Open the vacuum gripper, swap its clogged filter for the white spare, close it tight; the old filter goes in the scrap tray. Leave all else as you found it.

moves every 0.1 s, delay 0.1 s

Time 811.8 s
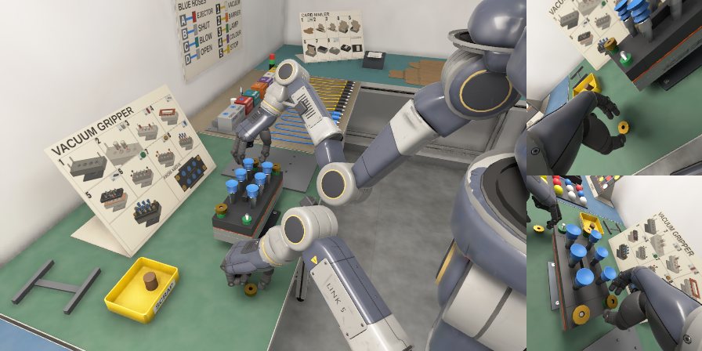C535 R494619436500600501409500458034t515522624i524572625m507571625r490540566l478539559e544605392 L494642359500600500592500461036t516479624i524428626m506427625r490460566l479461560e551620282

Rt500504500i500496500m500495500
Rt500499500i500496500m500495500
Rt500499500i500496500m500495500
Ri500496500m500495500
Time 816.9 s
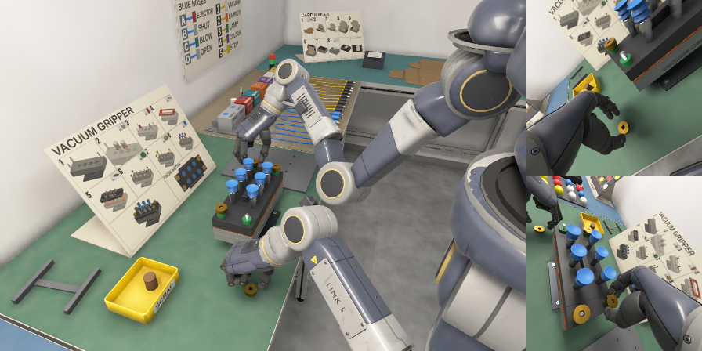C535 R494619436500600500409500458022t515526624i523563625m507565625r490540566l479539560e544605392 L494642359500600500592500461036t516479624i524428626m506427625r490460566l479461560e551620282

R501500499500512500500t501503500i500499500m500499500
R501500499500533500500t501509498i499497498m499498498r500500498l500500498
R501500500500547500500t501515497i499495498m499495498r500500497l501500497e517514468
R501499499500550500500t502516496i499492497m499492497
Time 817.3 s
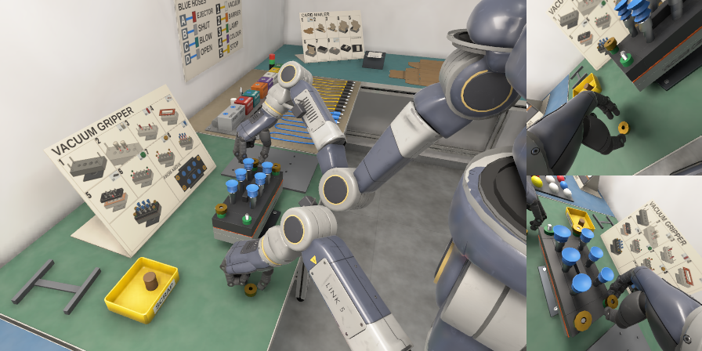C535 R494620436500600500402500480020t515527624i524561625m507563625r490540565l479539559e546607387 L494643359500600500592500461036t516479624i524428626m506427625r490460566l479461560e551620282

R501499499501551500500t502517495i499491497m500491496r500500497l501501497
R501499500501551500500m500490495r500500497
R501499499500551500500l500500498e506502478
R501499499500551500500r500500497l500500498
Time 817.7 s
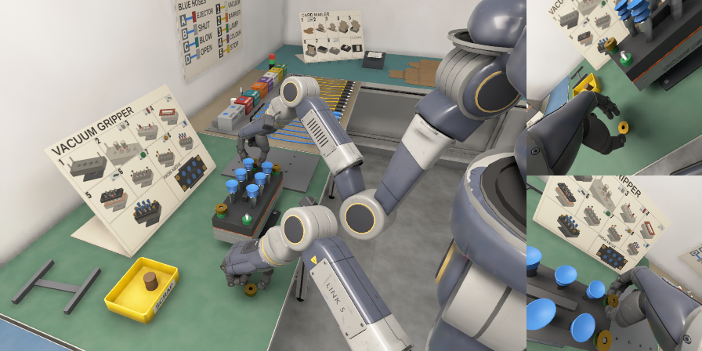C535 R494620436500600500416500554018t515530624i524560625m507564625r490540561l479540555e555612375 L494643359500600500592500461036t516479624i524428626m506427625r490460566l479461560e551619282

R501499499501540500500l500500498
R501499499501519500500
Rr499501498l500501498
R502499499
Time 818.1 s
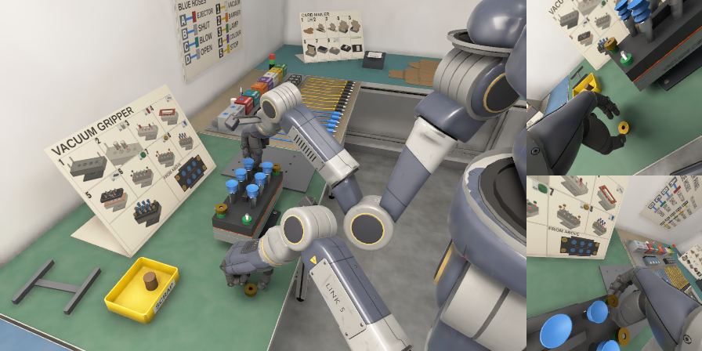C535 R493620437500600501458499591018t515530624i524560625m507564625r491540559l479540553e553611369 L494643359500600500592500461036t516479624i524428626m506427625r490460566l479461560e551620282

hold
Rt501508498i499495498m499495498
Rt499500500i500499500m500499500r500500501l500499501
Rt500498500i500501500m500501500
Rt500497500i500502500m500502500
Rt500497500i500503500m500503500
